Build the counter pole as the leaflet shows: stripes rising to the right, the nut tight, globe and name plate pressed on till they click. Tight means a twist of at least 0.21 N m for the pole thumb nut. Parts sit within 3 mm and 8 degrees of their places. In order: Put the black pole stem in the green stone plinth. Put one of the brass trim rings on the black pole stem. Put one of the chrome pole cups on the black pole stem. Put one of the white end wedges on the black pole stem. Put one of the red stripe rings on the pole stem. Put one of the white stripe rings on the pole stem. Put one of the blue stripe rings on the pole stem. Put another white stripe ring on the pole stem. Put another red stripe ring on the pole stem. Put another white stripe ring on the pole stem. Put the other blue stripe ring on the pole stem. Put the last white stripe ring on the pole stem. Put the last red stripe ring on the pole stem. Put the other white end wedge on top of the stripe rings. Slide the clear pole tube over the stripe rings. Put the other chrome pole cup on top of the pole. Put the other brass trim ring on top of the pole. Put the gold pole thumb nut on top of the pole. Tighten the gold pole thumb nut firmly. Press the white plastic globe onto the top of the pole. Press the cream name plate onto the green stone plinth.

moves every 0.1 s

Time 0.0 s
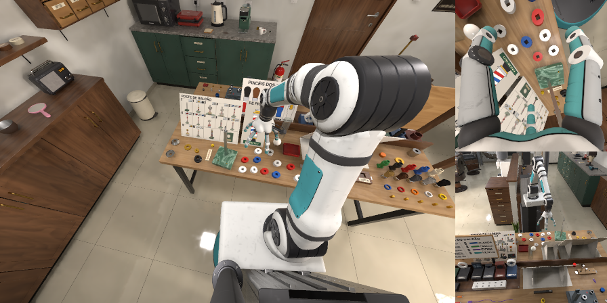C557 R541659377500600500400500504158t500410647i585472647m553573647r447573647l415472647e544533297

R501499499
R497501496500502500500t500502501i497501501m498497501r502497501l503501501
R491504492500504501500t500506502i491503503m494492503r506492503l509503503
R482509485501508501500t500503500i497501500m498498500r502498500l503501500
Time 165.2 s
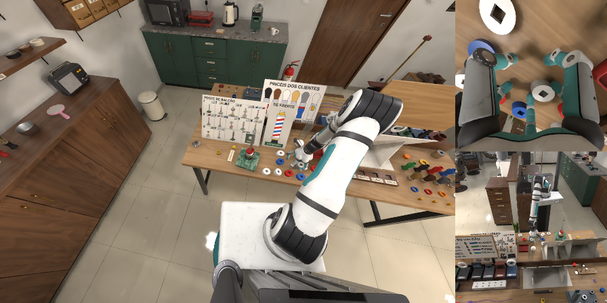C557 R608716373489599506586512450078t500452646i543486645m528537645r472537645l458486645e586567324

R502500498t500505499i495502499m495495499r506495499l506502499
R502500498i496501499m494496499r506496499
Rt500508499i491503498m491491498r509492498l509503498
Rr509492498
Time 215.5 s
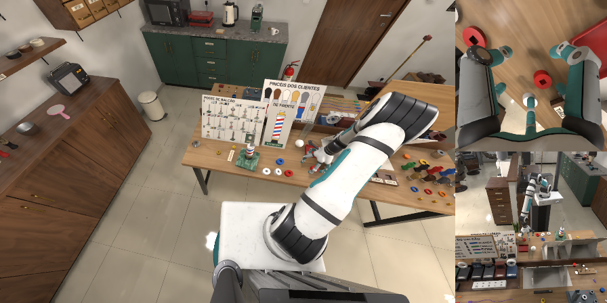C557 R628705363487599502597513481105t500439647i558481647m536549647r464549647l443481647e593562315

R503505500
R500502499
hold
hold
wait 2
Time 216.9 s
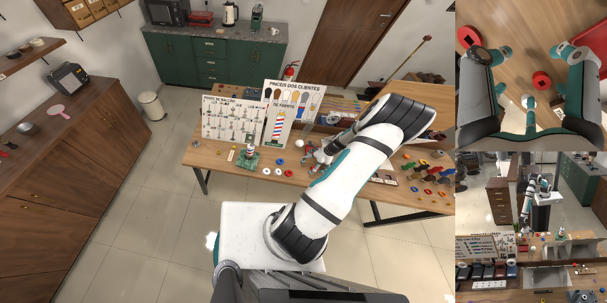C557 R628707363488599503597512481105t500439647i558481647m536549647r464549647l443481647e594564315

R499504499
R498509499
R497515500
R497518500
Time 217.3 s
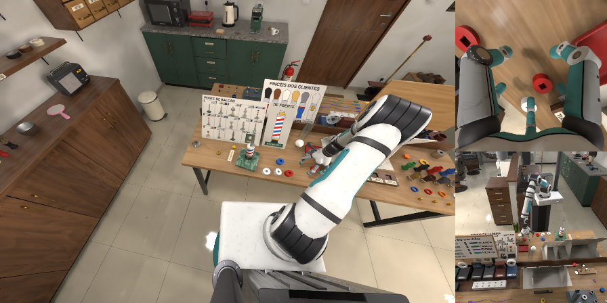C557 R628710363488599503597512481105t500439647i558481647m536549647r464549647l443481647e595566317

R498517499
R499510499500501500500
R500504499
hold
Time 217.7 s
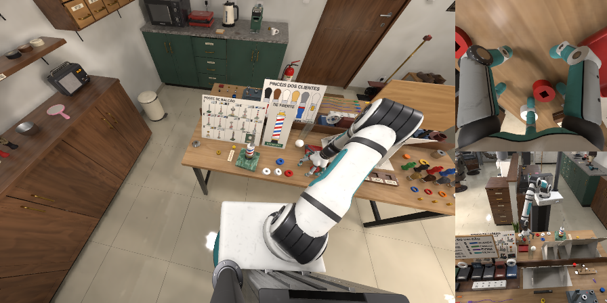C557 R628716363488599502597512480105t500439647i558481647m536549646r464548647l443481647e596570319

Rr501500500
Rt500501500i499501500m499499500r502499500l502501500
Rt500505500i495502500m497496500r504496500l505502500
hold
Rt500505500i495501500m497496500l504501500
Ri495501500m497496500r503496500l505502500
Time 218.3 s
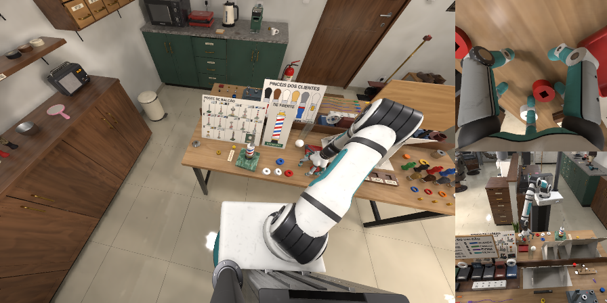C557 R628716363488599503597512480096t500444647i553483647m533545646r467545647l447483647e596570319

Rt500507499i491503499m494492499r506492499l510503499
Rt500507499i491503499m494492499r506491499l510503499
R500499499t500502500i499501500m499499500r500499500l501500500
R501500499t500502501i499501501m499500501r500500501l500500501
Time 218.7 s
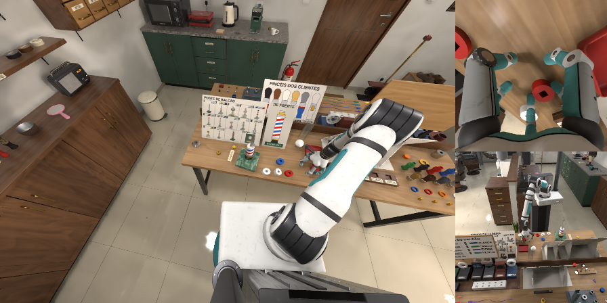C557 R628716363488599503597512480080t500450646i545485646m529538646r471538646l456485646e596570319

R502500499t500504501i497501501m497498501r503498501l502501501
Rt500505500l504502500
R501499499t500502500i498501500m499499500r502499500l502501500
Rt500505498i493502498m495494498r505494498l507502498
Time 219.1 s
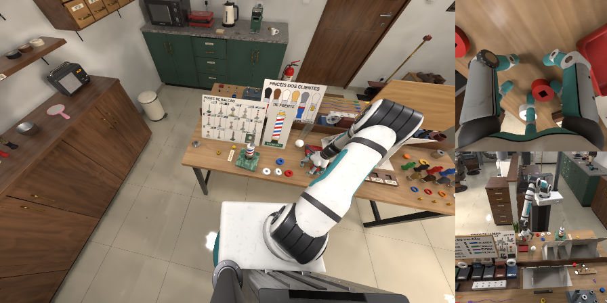C557 R628716363488599503597512480077t500454647i543486647m528537647r472537647l457486647e596570318

Rt500509498i489504497m492490497r509490497l511503497
Rt500510498i487504497m490488497r510489497l513504497
Rt500498501i504499501m498502500r502502500l496499501
Rm499505501r501505501
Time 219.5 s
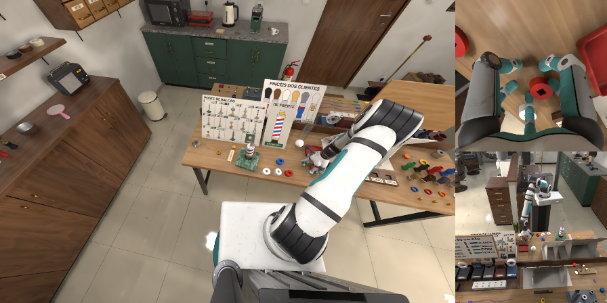C557 R629716363488599503597512480063t500462645i533489645m528530646r473530646l467489644e597570318

R499497499m499507501r501507501
R499495499m497505501r503505501
R499491499m496503500
R500488499r504502500
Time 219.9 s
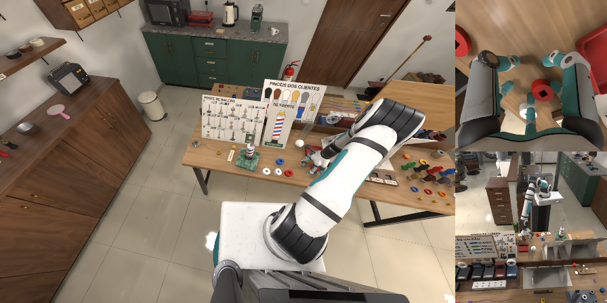C557 R628714363488599503597512480076t500456646i542487646m528538647r472538647l458487646e596569318

R500486499m495500499r504500499
R499488499m495499499
R499492499m495498499r505498499
Rm495498499
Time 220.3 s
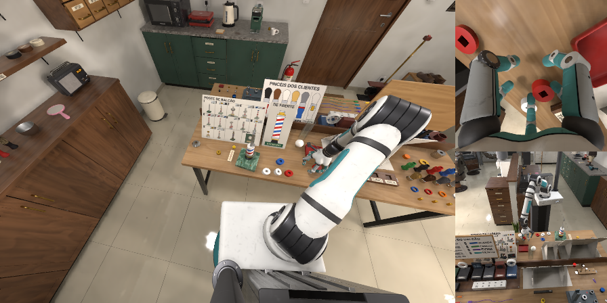C557 R628710363488599503597512480076t500456646i542487646m528538647r472539647l458487646e595566316

Rm494497499r506497499
hold
Rm494497499r506496498
Rm493497499
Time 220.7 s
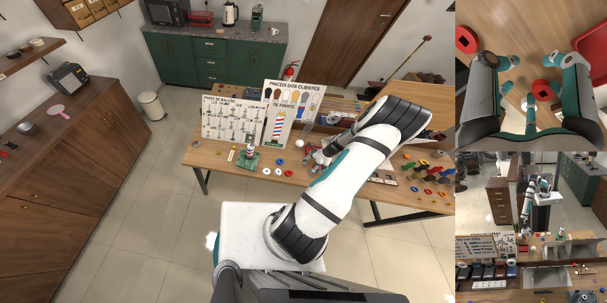C557 R628710363488599503597512480075t500456646i542487646m527537647r472537647l458487646e595566316

Rm493497499r507496498
Rm493497499r507497499
Rm493497499r508498499
R498496500
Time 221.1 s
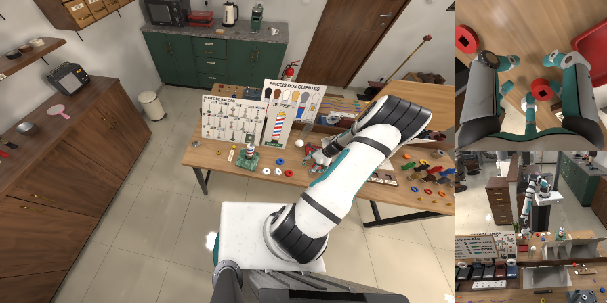C557 R628710363488599503597512480073t500456646i542487646m527536647r473535646l458487646e595566316

R495490500m492498499
R487481501500500499500m492498499r508498499
R477470503500501498500r509498499
R468463505499501497500
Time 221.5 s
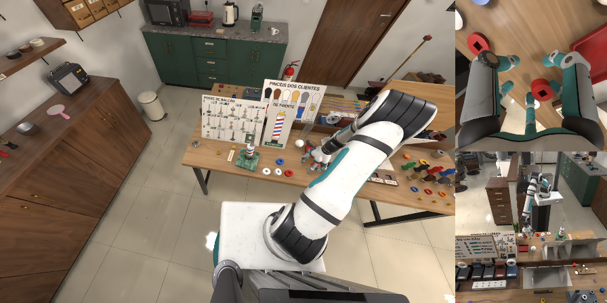C557 R623703364489599503597511479072t500456646i542487646m527535647r473535646l458487646e589559315

R464461507499501496500m491498498r509499499
R462461507499502496500
R462460507499502496500r510499499
R461460506499502497500
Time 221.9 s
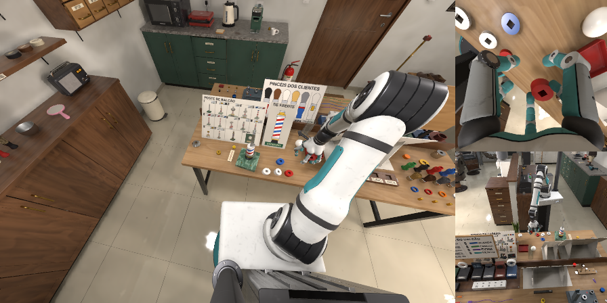C557 R608686367496600502597504477072t500456646i542487646m527535647r473535647l458487646e575546309

R461461506499502497500m491499499
R461461507498502497500
R462461507498502497500m490499498
R462461507499502497500m490499498r511499498
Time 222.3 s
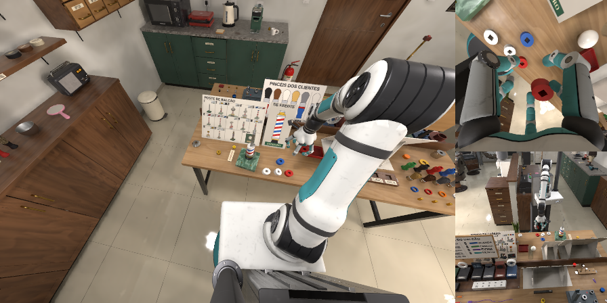C557 R591669370501600500596499474072t500456646i542487646m527535647r473535647l458487646e562537301

R462461506499501496500m489499498
R462461506499501496500
R462461506499502497500r511499498
R462461507499502497500r512499498
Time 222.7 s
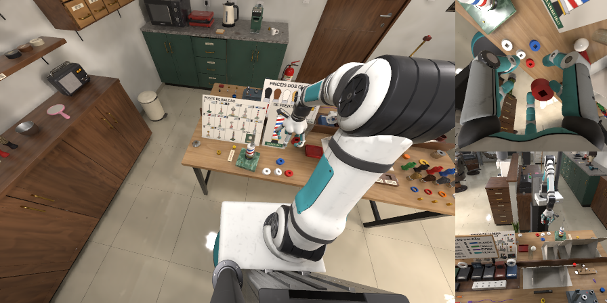C557 R575653373507600498596492472073t500456646i542487646m527535647r473536647l458487646e552532292

R463460508498502497500
R462463507498502497500m488499498
R461467507499502497500
R458476508499502497500
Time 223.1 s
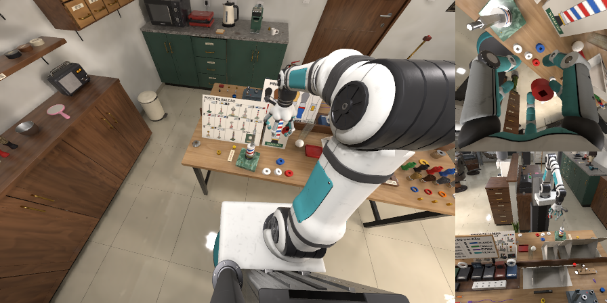C557 R558637377513599496594487469073t500456646i542487646m527535647r473536647l458487646e547530287

R454487509498502497500
R450497510498501497500m487499498r512498497
R448503510499501497500r513498497
R452506509499502497500
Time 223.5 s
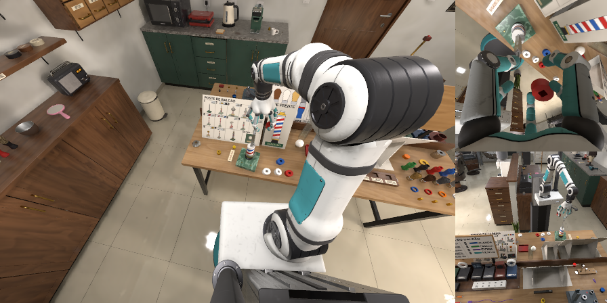C557 R537635381518598494592481467073t500456646i542487646m527536647r473536647l458487646e541532293

R460506507499502498500
R472506505500501499500
R485507502
R495506500500500500500m486499497
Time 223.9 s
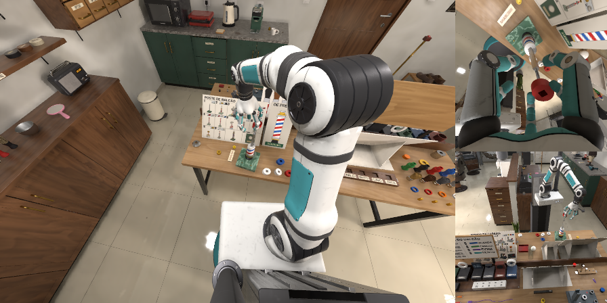C557 R524638384521597493591478466073t500456646i542487646m527536647r473536647l458487646e536535298

R500505499
Rr514498497
hold
hold
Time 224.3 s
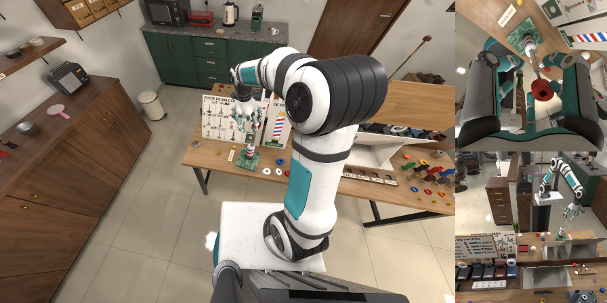C557 R524639384521597492591478466073t500456646i542487646m527536647r473536647l458487646e536535299

Rm485498497
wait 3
Rm485497497r515498497
R502499498
R503499498m484497497
hold
hold
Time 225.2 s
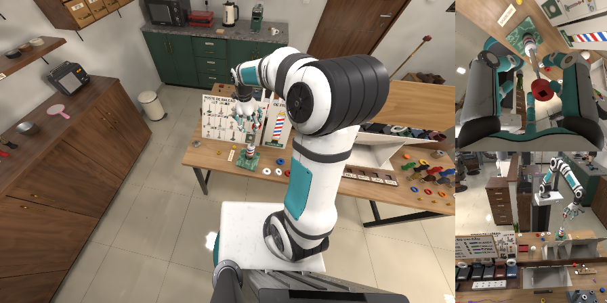C557 R524639384521597492591478466073t500456646i542487646m527536647r473536647l458487646e536535299

hold
R501503500499500499500m484497497
R501507500499499498500r516498497
R500513500499499497500
